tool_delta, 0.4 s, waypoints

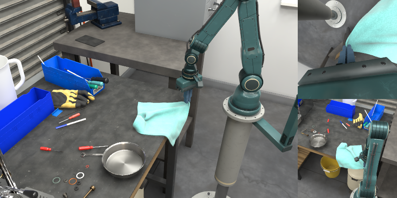R 177 754 1025, 0 100 0, -82 0 -57, 2. Camera 1675, 0 59 81, 100 0 0

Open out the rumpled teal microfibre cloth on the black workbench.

R494479497515499497498
